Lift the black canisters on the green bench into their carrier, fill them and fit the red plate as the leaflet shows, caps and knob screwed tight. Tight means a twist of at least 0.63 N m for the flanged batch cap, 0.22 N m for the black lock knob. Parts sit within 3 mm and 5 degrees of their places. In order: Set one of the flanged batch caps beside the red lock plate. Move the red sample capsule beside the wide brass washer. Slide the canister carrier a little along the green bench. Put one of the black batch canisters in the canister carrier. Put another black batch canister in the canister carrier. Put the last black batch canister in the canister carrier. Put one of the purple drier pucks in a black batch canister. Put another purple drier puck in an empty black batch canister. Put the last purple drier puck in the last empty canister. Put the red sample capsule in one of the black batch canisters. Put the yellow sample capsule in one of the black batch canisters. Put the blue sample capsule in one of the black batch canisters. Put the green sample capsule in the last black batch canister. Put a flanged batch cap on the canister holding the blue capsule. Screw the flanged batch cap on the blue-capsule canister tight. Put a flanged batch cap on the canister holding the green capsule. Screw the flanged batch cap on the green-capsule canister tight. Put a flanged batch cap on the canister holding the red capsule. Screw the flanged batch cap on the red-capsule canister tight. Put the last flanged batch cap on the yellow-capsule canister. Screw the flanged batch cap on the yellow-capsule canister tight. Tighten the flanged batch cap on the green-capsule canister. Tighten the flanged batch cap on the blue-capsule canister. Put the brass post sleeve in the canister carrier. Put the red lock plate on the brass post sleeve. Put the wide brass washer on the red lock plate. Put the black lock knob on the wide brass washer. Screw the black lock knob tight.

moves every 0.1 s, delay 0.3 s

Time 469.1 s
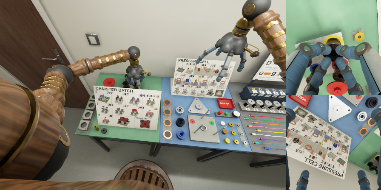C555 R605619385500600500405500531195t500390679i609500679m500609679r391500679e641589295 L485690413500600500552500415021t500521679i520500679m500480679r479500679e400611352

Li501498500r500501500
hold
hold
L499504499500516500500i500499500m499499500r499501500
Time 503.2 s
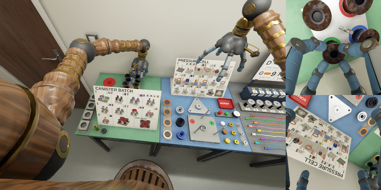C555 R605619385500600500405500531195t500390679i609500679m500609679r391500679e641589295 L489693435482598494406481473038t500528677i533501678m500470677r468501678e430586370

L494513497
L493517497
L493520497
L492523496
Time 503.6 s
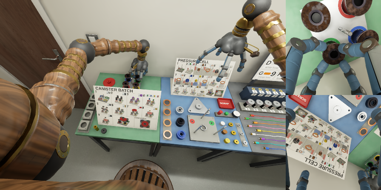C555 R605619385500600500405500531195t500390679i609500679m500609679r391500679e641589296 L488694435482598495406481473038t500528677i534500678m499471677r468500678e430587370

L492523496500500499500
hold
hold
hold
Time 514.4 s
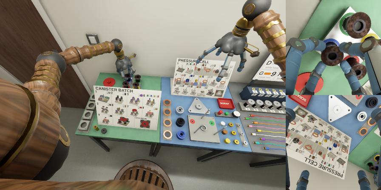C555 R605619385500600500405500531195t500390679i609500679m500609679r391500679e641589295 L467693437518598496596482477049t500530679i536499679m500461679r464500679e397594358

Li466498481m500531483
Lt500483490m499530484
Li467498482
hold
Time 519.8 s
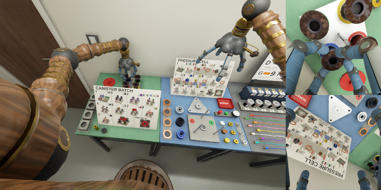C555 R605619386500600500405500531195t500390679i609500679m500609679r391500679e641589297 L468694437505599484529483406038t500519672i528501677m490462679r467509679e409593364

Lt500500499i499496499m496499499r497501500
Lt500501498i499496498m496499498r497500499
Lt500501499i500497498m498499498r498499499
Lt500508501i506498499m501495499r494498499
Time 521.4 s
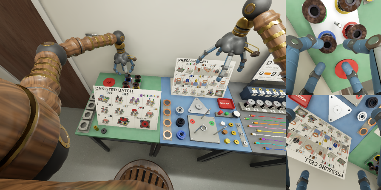C555 R605619384500600500405500531195t500390679i609500679m500609679r391500679e641589295 L458679434505599487532486406063t500541679i542500679m500458678r458500679e393582358

L458482471500497501500t500492500i491500500m500507500r508500500e463491473
L458484469500497501500t500488500i488500500m500511500r512500500e465491472
L458487466500497500500t500489500i489500500m500511500r511500500e466490470
L459490463500497500500t500497499i494500498m500505499r506500498
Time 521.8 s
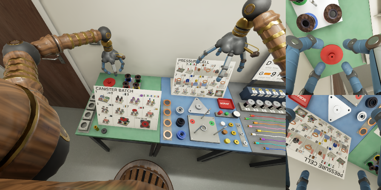C555 R605619385500600500405500531195t500390679i609500679m500609679r391500679e642589295 L440669424505599490535489407061t500540679i541500679m500459678r460500679e373575346

L461492461501497501500t500490496i484500493m500515494r516500493
L463494460501497501500t500499500i498500500m500503500r502500500e470494461
L466497458500497501500t500495499i494500498m500506498r506500498e473492461
L469500456500497501500t500503502i506500503m500495503r494500503e476497460
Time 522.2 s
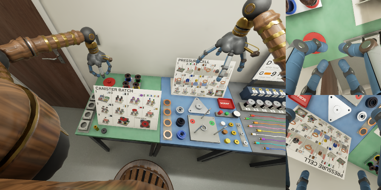C555 R605618385500600500405500531195t500390679i609500679m500609679r391500679e642589295 L421664409504600492539491409039t500529678i528500678m500470678r472500678e356571329

L473504453501497501500m500497502r496500502e478499458
L476507451501497501500e480499457
L481510449500497501500i502500501e483502458
L487512449501497500500e486503458
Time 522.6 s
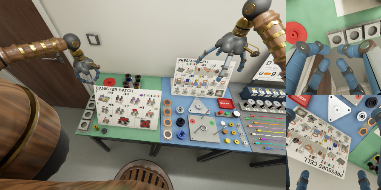C555 R606619385500600500405500531195t500390679i609500679m500609679r391500679e642589296 L406664391503600495544494410032t500526678i525500677m500475677r475500677e344569309

L494516449501497501500
L500519449501497501500
L507521451501497501500e495501475
L513522453500497501500e497479493
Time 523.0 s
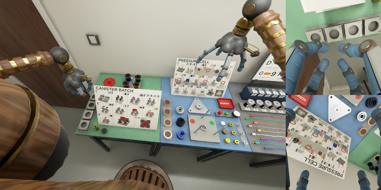C555 R606619385500600500405500531195t500390679i609500679m500609679r391500679e642589296 L399669369502600497548497412035t500527679i528500679m500473679r473500678e337569288

L519523455500498501500e500471509
L524524457501498500500e502486512
L528524460501498500500e501513504
L529524463500498500500e501531501
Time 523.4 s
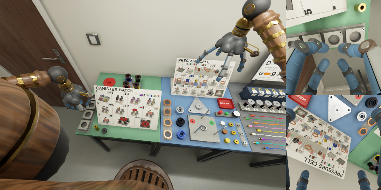C555 R606619385500600500405500531195t500390679i609500679m500609679r391500679e642589297 L402679348501600499552499415035t500527679i528500679m500473679r473500678e335563282

L528521469e502534503
L524516476500499500500e504523511
L514508487e504508514
L506502496e501501508
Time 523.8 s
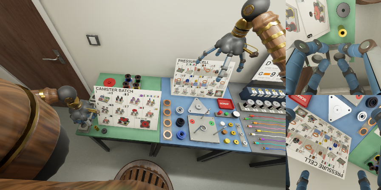C555 R606619385500600500405500531195t500390679i609500679m500609679r391500679e642590296 L414691331500600500554500416035t500527679i528500679m500473679r473500678e335574282

Le500499504
hold
L500501498
L500509498
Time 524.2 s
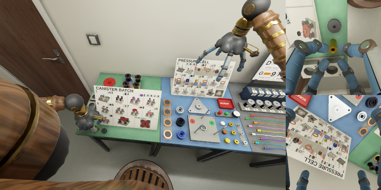C555 R606619385500600500405500531195t500390679i609500679m500609679r391500679e642589296 L419694327500600500555500417035t500527679i528500679m500473679r473500678e336575285

L501517499
L501518499
L501515499
L501508499
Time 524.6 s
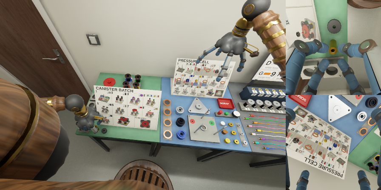C555 R606619385500600500405500531195t500390679i609500679m500609679r391500679e642589296 L419697327500600500555500416035t500527679i528500679m500473679r473500678e337579285

hold
hold
Lt500498500i498500500m500502500r502500500
Lt500492500i492500500m500508500r507500500
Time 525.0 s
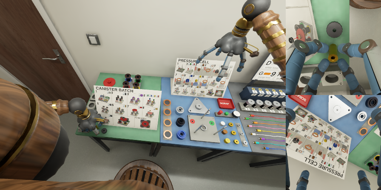C555 R606619385500600500405500531195t500390679i609500679m500609679r391500679e642589296 L419702327500600500555500416035t500527679i528500679m500473679r473500678e337582285

Lt500489500i489500500m500512500r511500500
Lt500489500i488500500m500511500r511500500
Lt500498499i495500498m500505498r505500498
Lt500495496i492500494m500510493r509500494
Lt500491493i486500490m500517489r515500490
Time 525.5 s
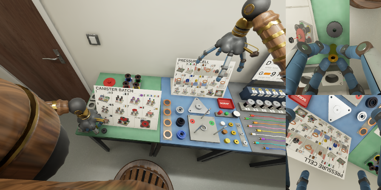C555 R606619385500600500405500531195t500390679i609500679m500609679r391500679e642589296 L419702327500600500555500416019t500519679i520500679m500480680r480500679e337582285

L501500499t500490493m500516490
Lm500515491
Lt500494497i492499496m500509495r509499495
hold
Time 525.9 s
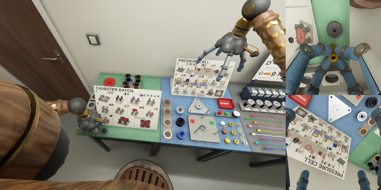C555 R606619385500600500405500531195t500390679i609500679m500609679r391500679e642589296 L419702327500600500555500416016t500518678i518500677m500482678r482500678e337583285

hold
L498489503r509500495
L494478508
L489469516e499467510
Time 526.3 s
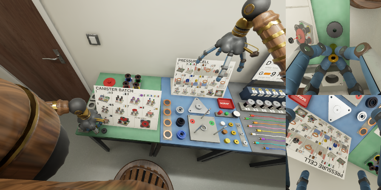C555 R606619385500600500405500531195t500390679i609500679m500609679r391500679e642589296 L419703327500600500555500416017t500518678i518500678m500481678r482500678e337583285

L485463524i491500495m499511494r510500494
L483461529500499500500t500492496i489500494m499513493r512500493
L483462531500497500500t500491495i488500493m499514492r513500492
L484462533500496500500i487499492m500515491r514500492
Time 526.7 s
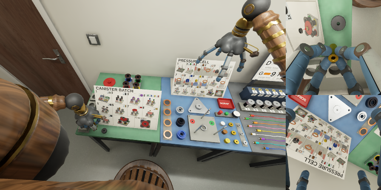C555 R606619385500600500405500531195t500390679i609500679m500609679r391500679e642589296 L416693333500600500555500416017t500518678i518500678m500481678r482500678e336569287

L486463535500494500500
L488465537500493500500e507476516
L490467538500493500500e507479517
L494469540501492500500e509485521
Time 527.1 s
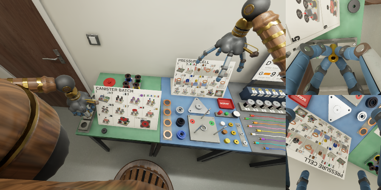C555 R606619385500600500405500531195t500390679i609500679m500609679r391500679e642589296 L408676347500600500559500419016t500518678i518500677m500482678r482501677e337555289

L499471542501491501500e510489526
L504473544500491501500e512492532
L510477544500491500500e514495535
L517482544501490500500e517498539
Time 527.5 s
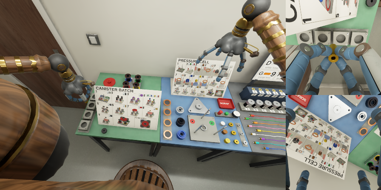C555 R606619385500600500405500531195t500390679i609500679m500609679r391500679e642589296 L405661366500600500569500427016t500518678i518500677m500482678r482501677e340547297

L523487543501490500500e522503545
L530493541501490500500e524506546
L534498538501490501500e526510546
L538502534501490501500e529510545
